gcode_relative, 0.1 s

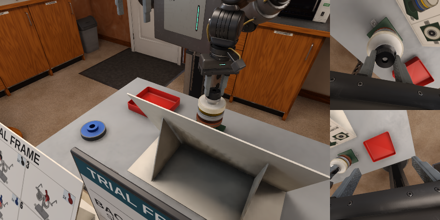R 455 42 370, 0 0 -100, 0 -100 0, 110. L 393 328 177, 0 0 -100, 72 -69 0, 37. Camera 921 572 553, -59 -50 -63, -65 76 1

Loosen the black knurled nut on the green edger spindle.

T2 G91 G1 X0.0 Y0.0 Z0.0 A0.0 B0.0 C10.5 S0.5
